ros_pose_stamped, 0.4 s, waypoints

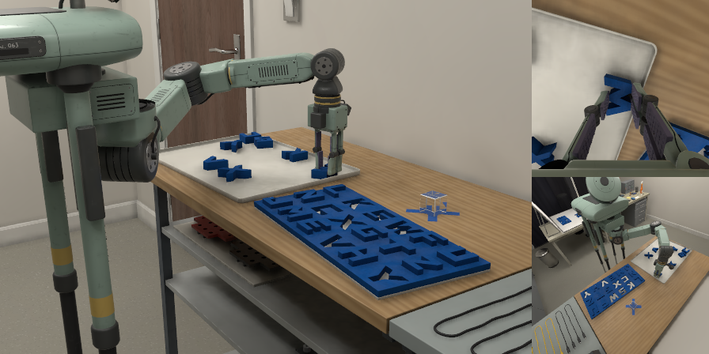R 728 -9 36, 0 0 -100, 30 -95 0, 34. Base. Camera -225 -1324 517, 49 82 -30, 86 -52 -2
pose: {position: {x: 0.7280, y: -0.0087, z: 0.0360}, orientation: {x: -0.989, y: -0.151, z: 0.001, w: 0.002}}
gripper: {position: 0.0337}
base: {forward: 0.0000, left: 0.0000, turn_left: 0.000}

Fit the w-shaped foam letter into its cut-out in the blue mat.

pose: {position: {x: 0.7280, y: -0.0086, z: 0.0551}, orientation: {x: -0.989, y: -0.151, z: 0.001, w: 0.002}}
gripper: {position: 0.0321}
